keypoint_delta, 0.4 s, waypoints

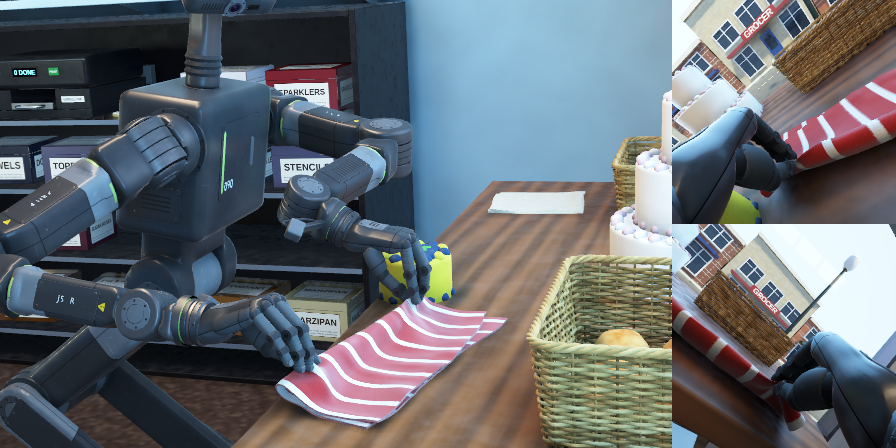R -65 467 1230, 68 65 -35, 64 -75 -14, 0, tips 15 42 124, 22 52 126, 4 49 126, -13 47 122, -27 49 109. L 88 471 1491, 39 91 -15, -84 42 34, 0, tips 15 -38 124, 22 -50 126, 5 -51 126, -13 -47 122, -28 -49 109. Camera 1315, -1 23 97, 100 6 0

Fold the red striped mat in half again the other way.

R517490502491507497497501494t507545471i495471485m502486492r500500500l500500500 L510479499514493491512490491t507455472i495529484m500514492r500500500l500500500
